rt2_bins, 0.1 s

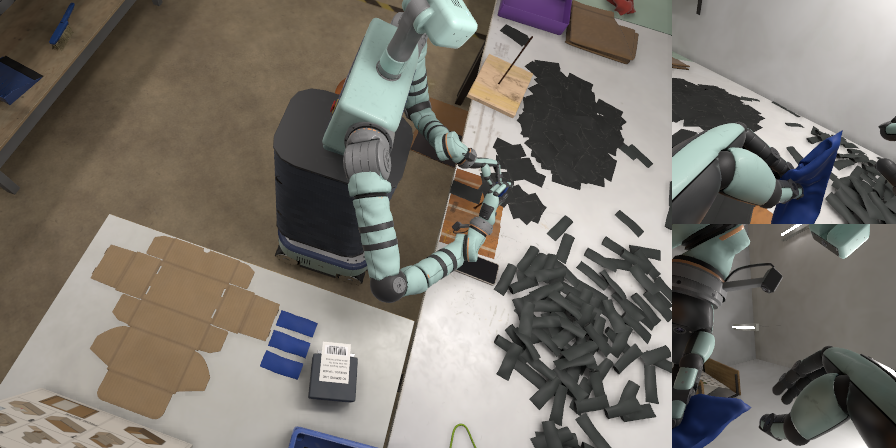R 476 -96 980, 58 81 -12, -30 35 89, 22, tips 13 22 105, 18 57 105, 3 57 105. L 477 -39 909, 67 -62 -41, -68 -73 0, 0, tips 12 -31 105, 17 -41 105, 4 -42 105. Base. Camera 89 -830 1992, -4 42 -91, 95 29 10

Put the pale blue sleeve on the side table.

0 128 128 128 128 128 128 186 128 128 128 128 128 128 128 128 128 129 127 133 128 128 128 255 128 128 128 128 128 128 128 128 128 128 128 128
